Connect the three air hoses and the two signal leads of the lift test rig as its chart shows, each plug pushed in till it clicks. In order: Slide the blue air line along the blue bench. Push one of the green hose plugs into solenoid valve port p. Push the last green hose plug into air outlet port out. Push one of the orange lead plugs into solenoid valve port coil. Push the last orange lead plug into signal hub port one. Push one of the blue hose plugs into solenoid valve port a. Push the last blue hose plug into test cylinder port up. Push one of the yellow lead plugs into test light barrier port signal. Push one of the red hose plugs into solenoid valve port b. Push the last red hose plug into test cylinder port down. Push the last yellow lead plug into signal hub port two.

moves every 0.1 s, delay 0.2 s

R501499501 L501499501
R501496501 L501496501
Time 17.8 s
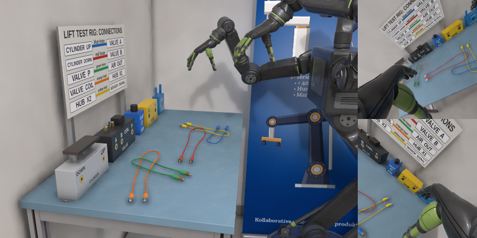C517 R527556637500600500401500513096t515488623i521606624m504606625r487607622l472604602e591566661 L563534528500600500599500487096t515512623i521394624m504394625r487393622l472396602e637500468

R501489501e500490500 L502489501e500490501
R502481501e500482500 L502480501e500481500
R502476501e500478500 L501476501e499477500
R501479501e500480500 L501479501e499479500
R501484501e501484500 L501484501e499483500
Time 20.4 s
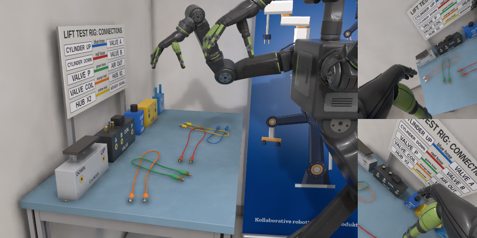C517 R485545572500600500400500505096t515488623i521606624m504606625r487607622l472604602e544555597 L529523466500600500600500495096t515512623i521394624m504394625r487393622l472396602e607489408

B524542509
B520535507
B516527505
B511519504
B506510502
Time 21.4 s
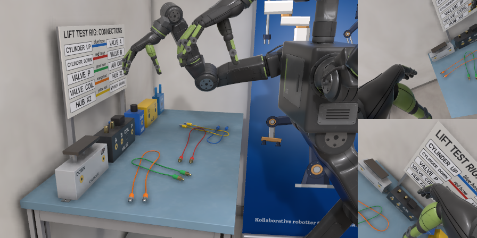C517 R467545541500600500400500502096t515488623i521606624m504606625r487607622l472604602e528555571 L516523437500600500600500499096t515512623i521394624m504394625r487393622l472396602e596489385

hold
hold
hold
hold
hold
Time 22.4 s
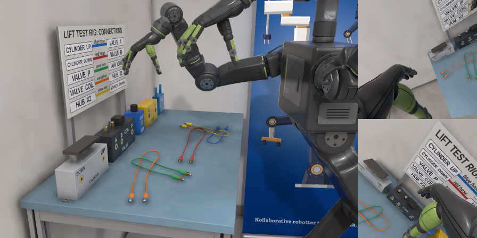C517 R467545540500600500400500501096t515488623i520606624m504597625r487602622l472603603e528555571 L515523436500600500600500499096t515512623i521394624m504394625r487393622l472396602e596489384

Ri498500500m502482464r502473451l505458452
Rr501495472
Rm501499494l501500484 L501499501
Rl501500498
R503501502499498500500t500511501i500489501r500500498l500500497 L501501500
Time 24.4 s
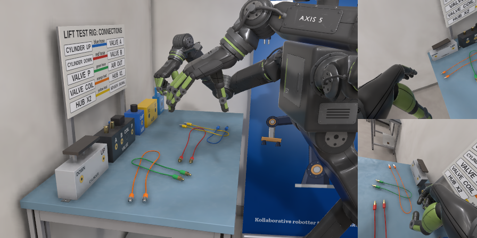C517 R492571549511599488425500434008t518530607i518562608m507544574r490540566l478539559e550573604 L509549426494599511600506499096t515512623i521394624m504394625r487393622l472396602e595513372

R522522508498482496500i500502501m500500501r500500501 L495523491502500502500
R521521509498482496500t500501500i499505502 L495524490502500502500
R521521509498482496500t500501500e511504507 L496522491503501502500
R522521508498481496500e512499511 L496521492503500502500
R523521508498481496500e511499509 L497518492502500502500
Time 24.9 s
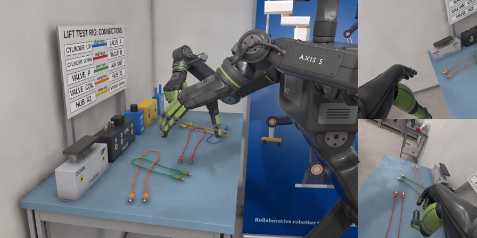C517 R504583553521597489452500412005t517532606i518560608m506544574r490540566l479539559e558579607 L505562421490598516599511499096t515512623i521394624m504394625r487393622l472396602e596531368

R522520509499482496500e509497509 L498515493501500501500
R522521509499482496500e508496509 L498512495501500501500
R522522509500482496500e506494509 L499510497501500501500
R522522508500482496500e505494508 L500506498
R520521508500483496500e503493507
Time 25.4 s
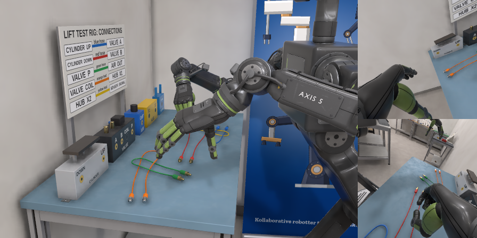C517 R517596558531595496488500401004t517533606i518561608m507544575r490540566l479539559e565577614 L503572417487597520599513499096t515512623i521394624m504394625r487393622l472396602e597549369

R519521508500484496500e501495504
R517522507500484496500e500498501
R516522506500484496500e498498500
R513522505501485497500e496497499
R512521504501487498500e496497499
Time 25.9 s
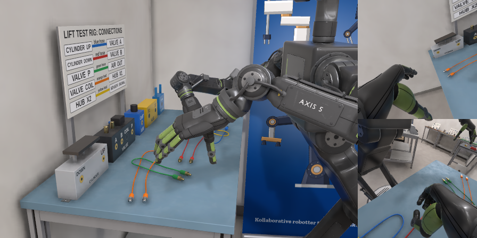C517 R526607562537593506516500401004t517533606i518561608m507544575r490540566l479539559e566575616 L502573416487597521599514499096t515512623i521394624m504394625r487393622l472396602e597550369

R509517503501490498500e496498499
R506511502501494499500
R503504501500497500500
R502500501500499500500
hold
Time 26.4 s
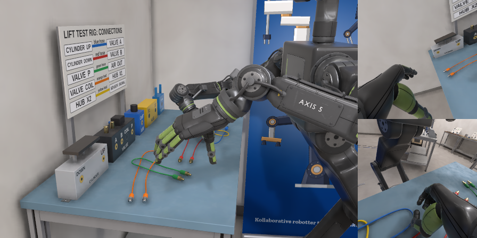C517 R531617564539591515536500407004t517533606i518561608m507544575r490540566l479539559e564574615 L502573416487597521599514499096t515512623i521394624m504394625r487393622l472396602e597550369

hold
R500499500
hold
L502498501
L502497501
hold
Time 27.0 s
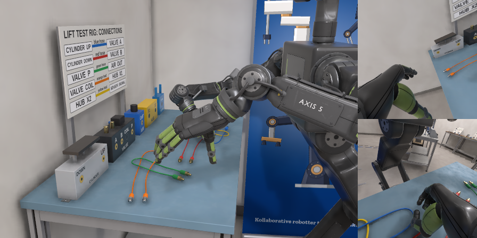C517 R531617564539591516537500407004t517533606i518561608m507544575r490540566l479539559e564574615 L502573416487597521599514499096t515512623i521394624m504394625r487393622l472396602e597550369

hold
hold
R505505501500501500500
R510511501500502500500
R512515502500502500500
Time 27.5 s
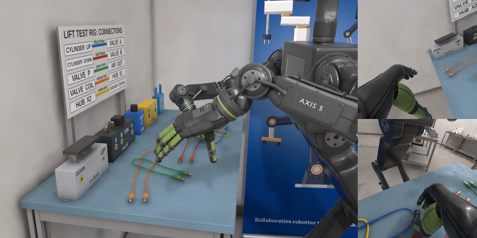C517 R532618564539591515537500407004t517533606i518561608m507544575r490540566l479539559e565575615 L503573416487597521599514499096t515512623i521394624m504394625r487393622l472396602e597550369

R512515502500502500500
R510515503
R507512503
R504507502
Rt500499501
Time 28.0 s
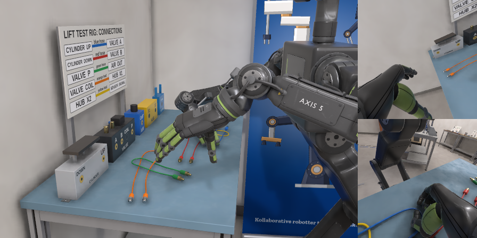C517 R537625565540591514534500406004t517533605i518561607m507544575r490540566l479539559e569576617 L503573417487597521599514499096t515512623i521394624m504394625r487393622l472396602e597550369

hold
Ri500501502
Rt500504502i500497502
R502504501500500500500t500504501i500497501
Ri500496501
Ri500496501
Ri500496501
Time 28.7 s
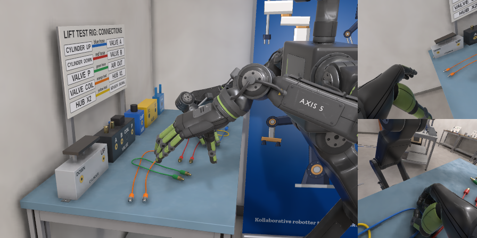C517 R537625565540591514534500406000t518536606i518559607m507544575r490540566l479539559e570576617 L503573416487597521599514499096t515512623i521394624m504394625r487393622l472396602e597550369

Rt499501501i500496501
R502503502t499502501i500496501
R502497502t499502501
R502490502t499503501i500496500
R502480506t500504500i501495499
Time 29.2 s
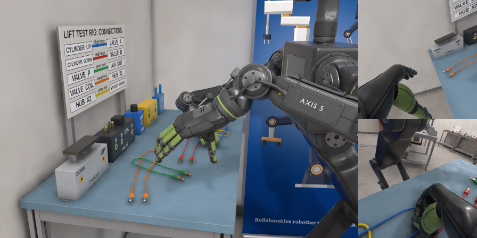C517 R537625565539591514534500406000t519538606i519553607m507544575r490540566l479539559e570576617 L503573416487597521599514499096t515512623i521394624m504394625r487393622l472396602e597550369

R502473511t500505499
R503468518500499500500t499501499i500499499
R504467523500498500500t500504497i501496497m500500499r500500499
R504467527500498500500t500507495i501494495m500500497r500500497l500500498e507477514
R504468529500498500500t500509495i501492495e507472515
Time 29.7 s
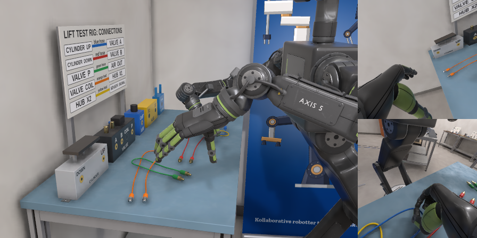C517 R538613571539591515535500406000t518539608i519552609m507544575r490540566l479539559e572569622 L503573417487597521599514499096t515512623i521394624m504394625r487393622l472396602e597550369

R505470530m500500497r500500497l501500497e510474514
R506471531m500500497r500500497l501501497
R505472529500500499500m500500497r500500497
R505472525m500500497r500500497l500500498e509482508
R504473518500501500500m500500497r500500497l500500498e507481507
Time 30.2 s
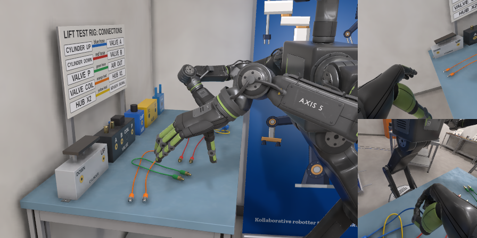C517 R540596587539591516537500407000t518539607i519552609m507544570r490540562l479539556e578557629 L503573417487597521599514499096t515512623i521394624m504394625r487393622l472396602e597550369

R503473511m500500497l500500498e505485505
R502476505500501499500m500500497r500501497l500501498e500490502
R501478502500502499500m500500497l500501498e500488502
R501479500m500500497e500486502
R501479499500502500500m500501498r500501499l500501499e500485502
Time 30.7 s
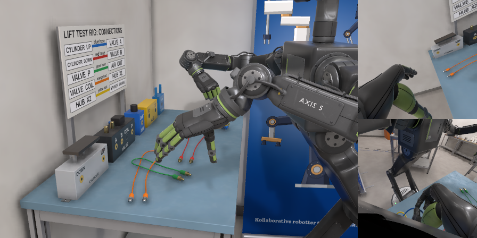C517 R541584593539591515536500407000t518539607i519552609m507544566r490540559l479540553e580550631 L503573417487597521599514499096t515512623i521394624m504394625r487393622l472396602e597550369

R500479498500502500500e498486501
R500479496500502500500r499501499l500501499e497490500
R499479494500503500500r499501499e495492499
R499480492500503500500e496494499
R498480490500503500500r500502499e493494498
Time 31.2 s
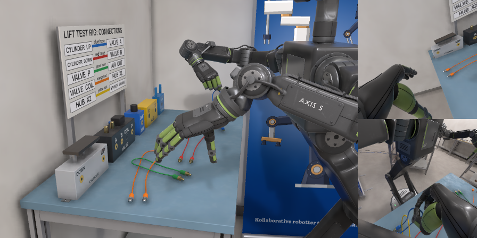C517 R541572592540591513532500405000t518539607i519552609m507545563r490542556l478542551e579542632 L503573417487597521599514499096t515512623i521394624m504394625r487393622l472396602e597550369

R498481488500503500500
R498481488500504500500r500501500
R498481489500504500500
R498482490500503500500
R498484491500502500500
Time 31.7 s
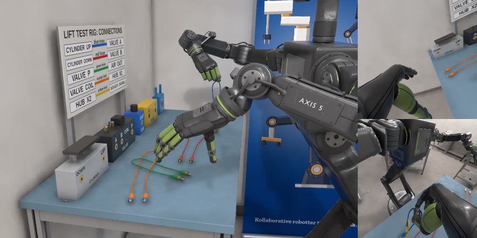C517 R539562586541591511526500403000t518539607i519552609m507545563r490543556l478542551e575540631 L503573417487597521599514499096t515512623i521394624m504394625r487393622l472396602e597550369

R500490494
hold
hold
R501499501
hold
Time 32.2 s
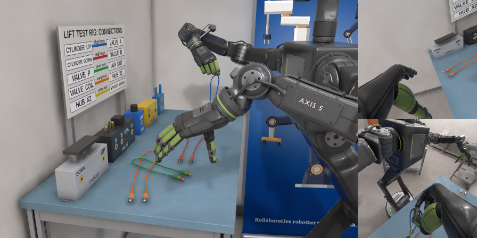C517 R538557583541591510523500403000t518539607i519552609m507545563r490543556l478542551e573539630 L503573417487597521599514499096t515512623i521394624m504394625r487393622l472396602e597550369

hold
hold
hold
hold
hold
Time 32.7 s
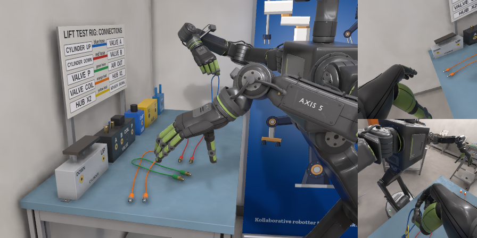C517 R538557583541591510523500403000t518539607i519552609m507545563r490543556l478542551e573539630 L503573417487597521599514499096t515512623i521394624m504394625r487393622l472396602e597550369

hold
hold
hold
hold
hold
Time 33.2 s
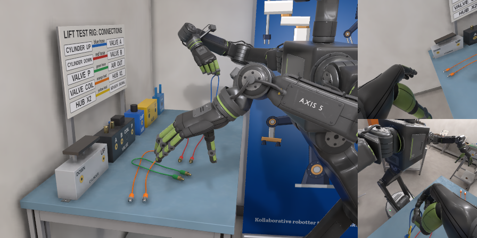C517 R538557583541591510523500403000t518539607i519552609m507545563r490543556l478542551e573539630 L503573417487597521599514499096t515512623i521394624m504394625r487393622l472396602e597550369

hold
hold
hold
hold
hold
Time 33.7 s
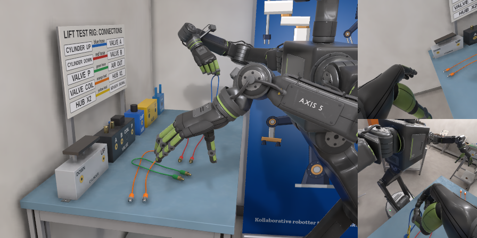C517 R538557583541591510523500403000t518539607i519552609m507545563r490543556l478542551e573539630 L503573417487597521599514499096t515512623i521394624m504394625r487393622l472396602e597550369

R497498507500499500500e501489500 Le500501500
R492496514500498500500e501478500 Le500500500
R490494518500497501500e502469499
R490494519500497500500e500467497 L501499500
R489494520500497500500e498464494
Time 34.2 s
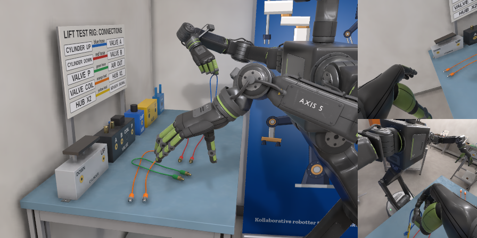C517 R537556586541590510525500403000t518539607i519552609m507545563r490543556l478542551e573535630 L503573417487597521599514499096t515512623i521394624m504394625r487393622l472396602e597550369

R489495521500496500500e497463491
R490494520500496501500e496465489
R491495518501497500500e494468487
R494496513501498500500e495478490
Re497489495
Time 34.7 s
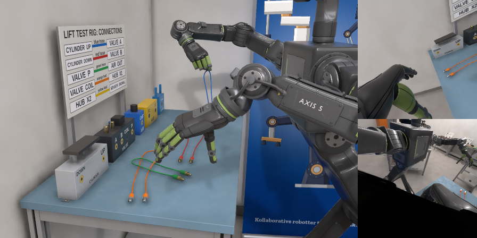C517 R530553598540591512531499405000t518539607i519552609m507545563r490543556l478542551e571513625 L503573417487597521599514499096t515512623i521394624m504394625r487393622l472396602e597550369

R501499502
hold
hold
hold
hold
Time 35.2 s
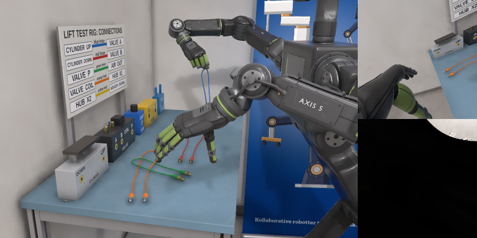C517 R528553601540591513532500405000t518539607i519552609m507545563r490543556l478542551e571510624 L503573417487597521599514499096t515512623i521394624m504394625r487393622l472396602e597550369

R502499499
hold
hold
hold
hold
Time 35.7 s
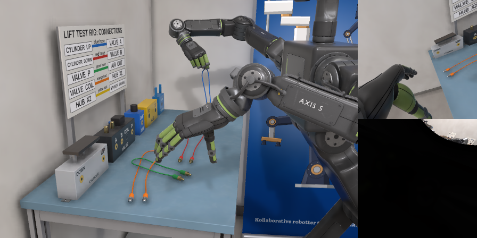C517 R529553600540591513532500405000t518539607i519552609m507545563r490543556l478542551e571510624 L503573417487597521599514499096t515512623i521394624m504394625r487393622l472396602e597550369

hold
hold
hold
Le498506501
Le496515503
